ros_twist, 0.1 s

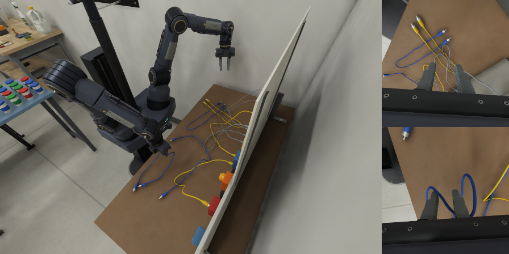R 346 -167 911, 2 12 -99, 100 -9 1, 25. L 378 464 1058, 16 -25 -96, 83 56 0, 34. Base. Camera 753 -469 1652, -39 53 -76, 85 53 -6

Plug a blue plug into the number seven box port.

right_twist: {linear: {x: 0.000, y: -0.004, z: 0.031}, angular: {x: 0.00, y: 0.00, z: 0.00}}
right_gripper: {position: 0.025}
left_twist: {linear: {x: 0.000, y: 0.000, z: 0.000}, angular: {x: 0.00, y: 0.00, z: 0.00}}
left_gripper: {position: 0.034}
cmd_vel: {linear: {x: 0.000, y: 0.000}, angular: {z: 0.00}}
